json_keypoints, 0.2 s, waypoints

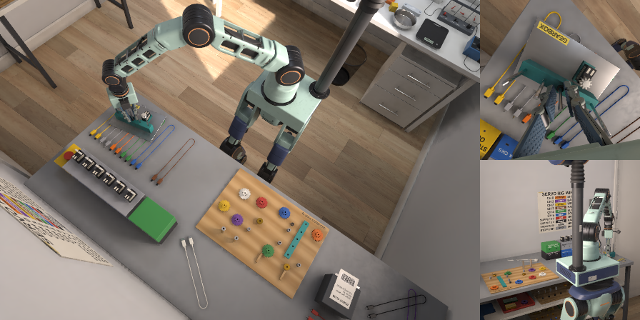R 427 -470 73, 0 0 -100, -84 55 0, 18. Base. Camera 781 187 1173, -39 -14 -91, -56 82 11
{"arm": {"points": [427.1, -469.5, 192.8, 442.8, -480.5, 72.9, 410.7, -459.4, 72.8]}, "base": [0.0, 0.0, 0.000]}

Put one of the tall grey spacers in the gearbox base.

{"arm": {"points": [426.9, -470.1, 193.7, 442.8, -480.3, 73.7, 410.5, -459.5, 73.7]}, "base": [-0.5, 0.0, -0.001]}
